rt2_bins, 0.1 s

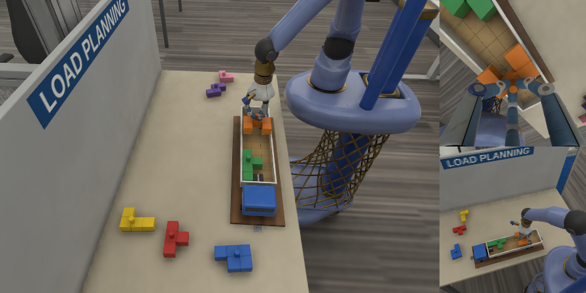R 355 239 134, 0 1 -100, 39 -92 -1, 10, tips 0 -13 146, 12 7 146, -11 6 146. Base. Camera 452 1045 803, 4 -69 -72, -100 -6 1

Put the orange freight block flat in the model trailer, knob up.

0 128 128 126 128 128 128 255 128 128 128 128 128 128 128 128 128 128 128 128
